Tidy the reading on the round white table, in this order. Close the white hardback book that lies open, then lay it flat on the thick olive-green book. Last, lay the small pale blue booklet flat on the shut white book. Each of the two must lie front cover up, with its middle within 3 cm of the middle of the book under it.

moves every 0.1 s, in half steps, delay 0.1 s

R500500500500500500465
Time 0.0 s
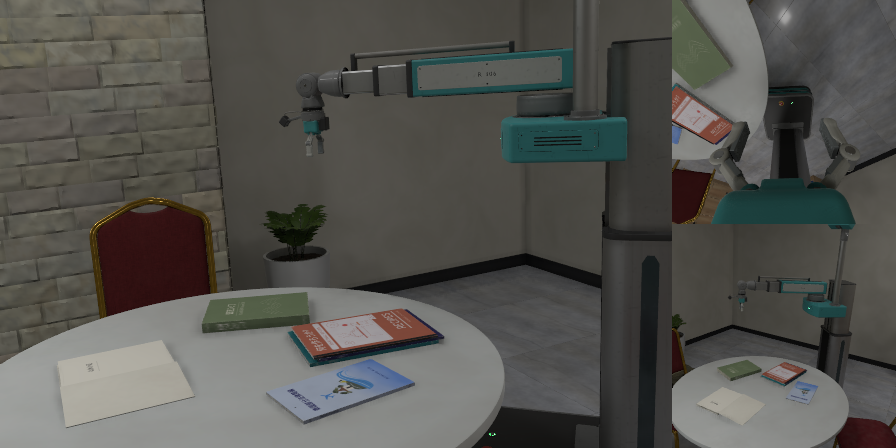C512 R483555740500600500535500594070e506506731

R485500489500492502500
R463500470502478508500
R439500447505464511500
R423498431506454515500
R416498420506450517500
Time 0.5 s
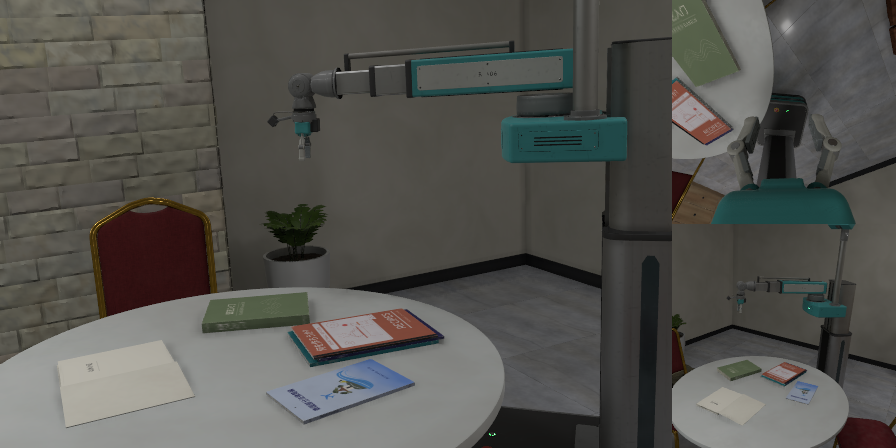C512 R473555733494600502516499599046e501506726

R416496412506448517500
R419494407508448516500
R422494406508448516500
R428494403508448516500
R431492398509450518500
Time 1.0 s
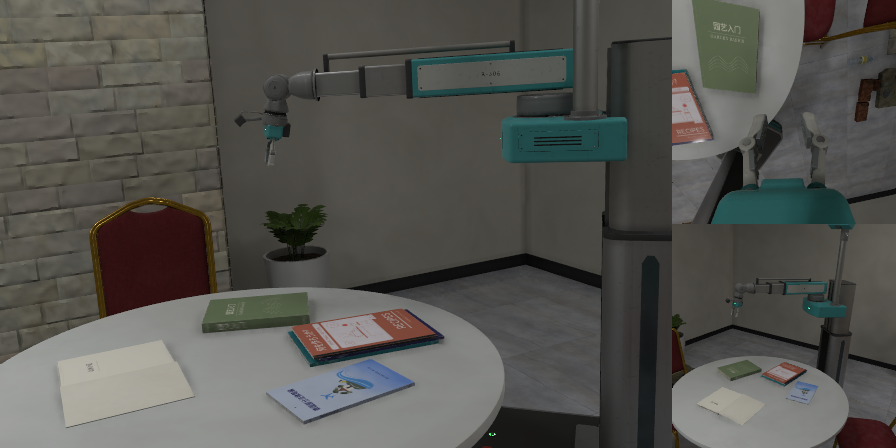C512 R451554709478598503470490595035e487506706

R436490395509452518500
R440490394510452516500
R444490393510452516500
R447490390511454518500
R453488388511454518500
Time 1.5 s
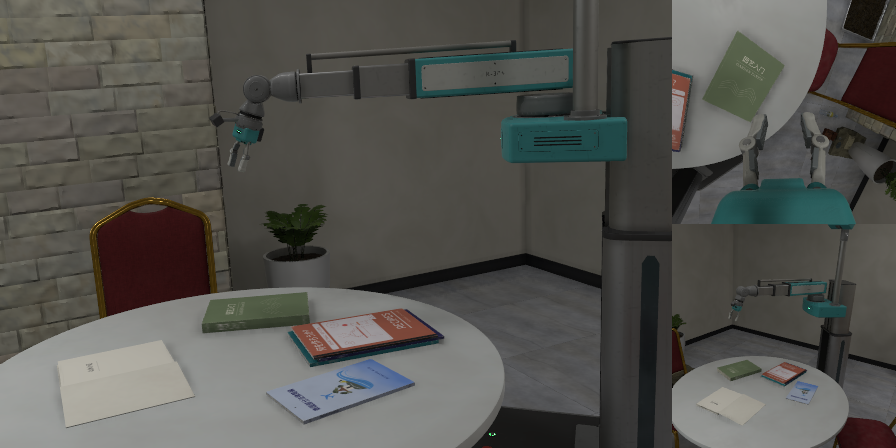C512 R433552681463593500434474571035e477506684

R457488387511454518500
R461488386511456518500
R466486383511458518500
R470486382511458518500
R474486381511458518500
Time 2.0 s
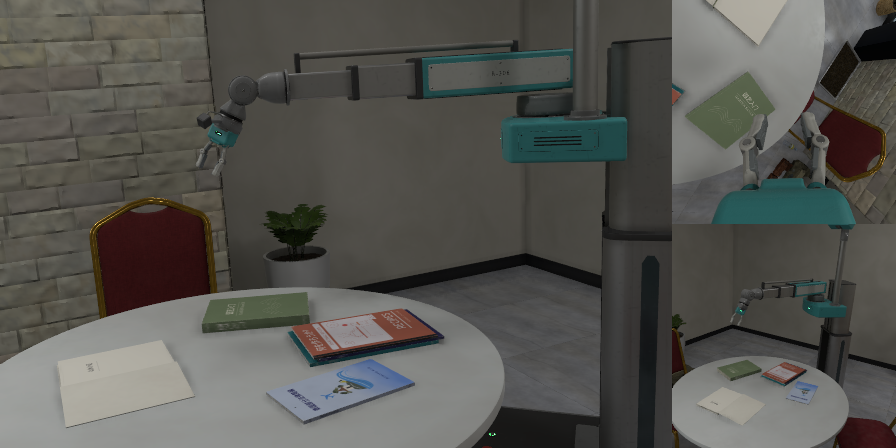C512 R421548647450586491417454532035e470506655

R478484382511460520500
R482484379511462520500
R488484379511462520500
R490484381511462520500
R494484380511462520500
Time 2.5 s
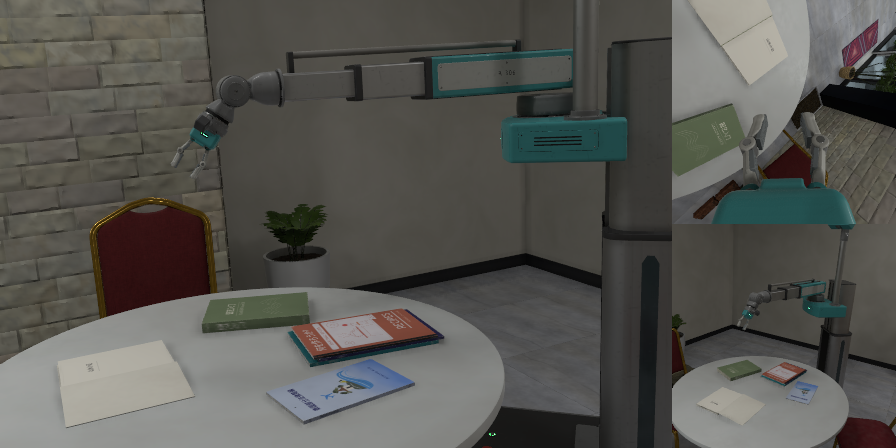C512 R416545618441579482420440500035e468506636

R498484379511464520500
R503484392509468518500
R504486412508474516500
R504490443505484511500
R502496477501492504500
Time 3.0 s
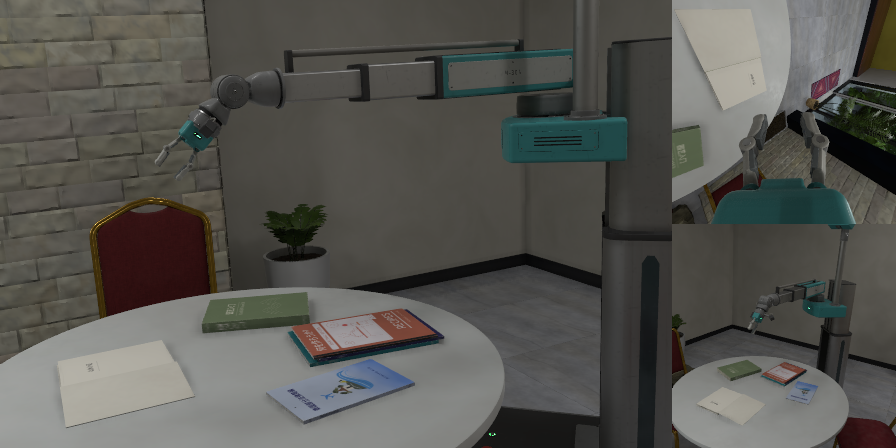C512 R415541589435571472435429471035e470506613

hold
hold
hold
R500502500
R500506500
R500514500e500514498
